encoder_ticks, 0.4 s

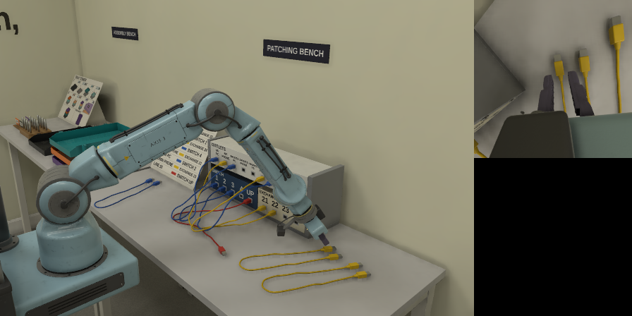R joints 21 59 -5 86 -9 2 17, 691 -285 796, 49 -27 -83, -49 -87 0, 22. Torso joints 513. Base. Camera -251 -969 1446, 62 71 -33, 75 -66 0
2282,2722,1995,3026,1940,2065,2237,22,513,0,0,2048

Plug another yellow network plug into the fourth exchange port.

2272,2741,1983,3010,1948,2061,2245,22,513,0,0,2048
